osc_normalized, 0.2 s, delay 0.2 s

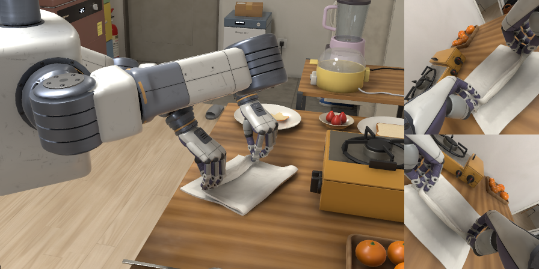R 433 2 41, -1 0 -100, 55 -84 -1, 0, tips 16 45 121, 18 61 126, 4 58 125, -12 53 122, -27 54 109. L 612 69 42, 0 0 -100, -16 99 0, 0, tips 19 -46 122, 31 -57 126, 4 -53 125, -12 -49 122, -27 -50 109. Base. Camera -77 -894 643, 43 80 -42, 88 -47 2

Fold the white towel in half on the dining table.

[0.001, -0.006, -0.005, -0.006, 0.004, 0.006, 0.95, -0.021, -0.180, 0.070, 0.006, 0.118, 0.036, -0.002, 0.085, 0.023, 0.000, 0.055, 0.000, -0.006, 0.061, 0.000, 0.000, -0.003, -0.002, 0.000, 0.000, 0.000, 1.00, -0.019, 0.189, 0.078, 0.011, -0.119, 0.038, -0.004, -0.093, 0.021, 0.000, -0.070, 0.000, -0.010, -0.077, 0.006, 0.000, 0.000, 0.000]
